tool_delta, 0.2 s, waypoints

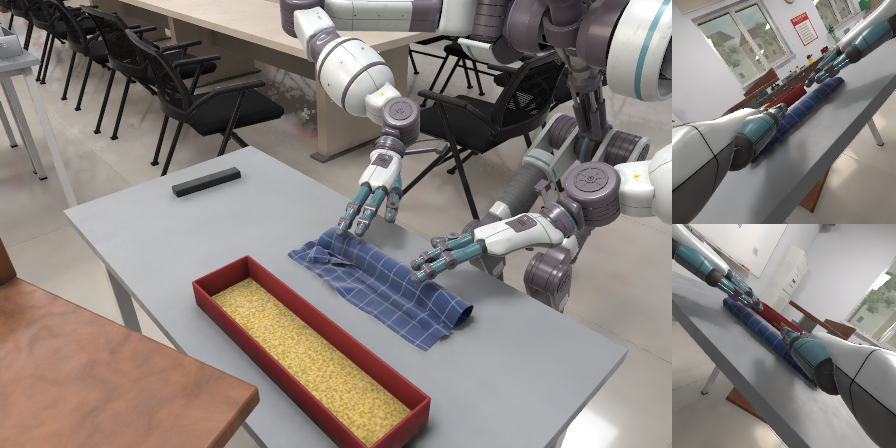R 65 589 868, -17 93 -33, -42 -37 -83, 35, tips 72 128 92, 37 177 120, 6 190 126. L 222 588 688, -36 93 -12, 88 38 30, 35, tips 72 -128 92, 37 -177 120, 6 -189 126. Base. Camera 1363, -1 55 84, 100 2 0

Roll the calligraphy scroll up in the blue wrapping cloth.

R500497507500500500501t500500500i500500500m500500500 L500503507500500500501t500500500i500500500m500500500 B500500500
